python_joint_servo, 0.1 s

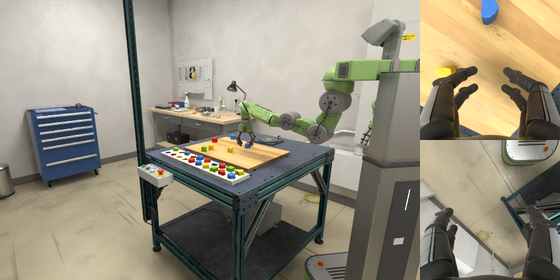R joints 24 -20 96 39 115 154 1, 451 -364 89, 0 0 -100, 0 100 0, 126, tips 18 -74 147, 18 74 147, -18 74 147, -18 -74 147. L joints 37 18 74 14 53 -126 76, 536 498 91, 16 -7 -98, -38 -92 0, 45, tips 18 31 147, 18 -30 147, -18 -31 146, -18 31 146. Torso joints 643. Base. Camera -969 904 523, 96 -11 -25, -11 -99 -1
right.servo_j([0.425, -0.354, 1.677, 0.686, 2.004, 2.686, 0.009])
right.gripper.move(0.126)
right.move_thumb(0.018, -0.074, 0.147)
right.move_index(0.018, 0.074, 0.147)
right.move_middle(-0.018, 0.074, 0.147)
right.move_ring(-0.018, -0.074, 0.147)
left.servo_j([0.654, 0.318, 1.292, 0.238, 0.930, -2.194, 1.331])
left.gripper.move(0.045)
left.move_thumb(0.018, 0.031, 0.147)
left.move_index(0.018, -0.030, 0.147)
left.move_middle(-0.018, -0.031, 0.146)
left.move_ring(-0.018, 0.031, 0.146)
torso.move(0.643)
base.move(0.000, 0.000, 0.000)

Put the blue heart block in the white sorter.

right.servo_j([0.426, -0.354, 1.677, 0.685, 2.005, 2.687, 0.008])
left.servo_j([0.535, 0.605, 1.014, 0.160, 0.813, -2.103, 1.369])
